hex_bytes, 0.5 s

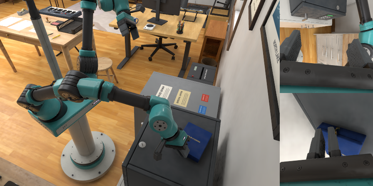R 179 691 390, 54 80 -25, -66 59 47, 10. L -47 433 905, 31 64 -71, -48 -54 -69, 94. Camera 754, 0 68 73, 100 0 0

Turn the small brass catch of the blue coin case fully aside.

7F984C899800800800E37800800800800800800000
